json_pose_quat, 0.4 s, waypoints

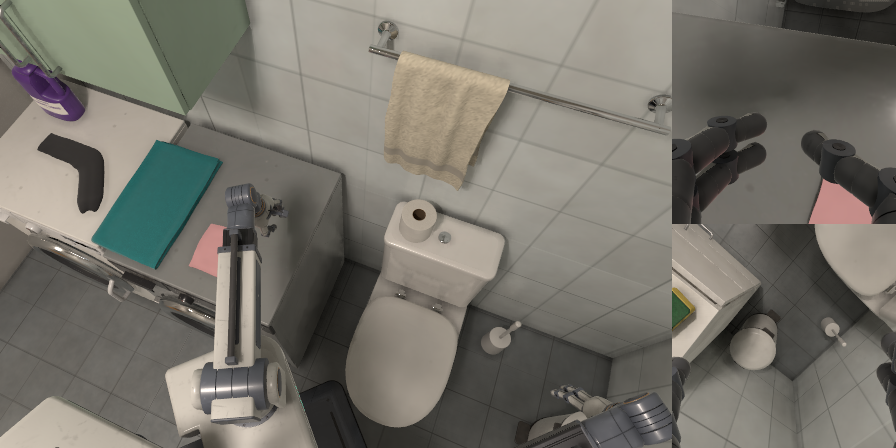R 683 -170 1147, 0 0 -100, 0 100 0, 126, tips 0 -75 146, 12 74 147, -12 74 147. L 256 628 969, 26 12 -96, -58 -77 -26, 23, tips 0 20 144, 12 -20 145, -12 -20 145. Camera 221 -28 2214, 14 41 -90, 92 -38 -3
{"right": {"position": [0.683, -0.170, 1.147], "rotation": [0.001, 0.000, -1.000, 0.000], "gripper": 0.126, "thumb": [0.000, -0.075, 0.146], "index": [0.012, 0.074, 0.147], "middle": [-0.012, 0.074, 0.147]}, "left": {"position": [0.256, 0.628, 0.969], "rotation": [0.101, -0.935, 0.322, -0.104], "gripper": 0.023, "thumb": [0.000, 0.020, 0.144], "index": [0.012, -0.020, 0.145], "middle": [-0.012, -0.020, 0.145]}}

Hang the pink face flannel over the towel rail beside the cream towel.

{"right": {"rotation": [0.000, 0.000, -1.000, 0.000]}, "left": {"position": [0.106, 0.682, 0.941], "rotation": [0.008, -0.931, 0.366, -0.008], "gripper": 0.035, "thumb": [0.000, 0.026, 0.145], "index": [0.012, -0.026, 0.147], "middle": [-0.012, -0.026, 0.147]}}
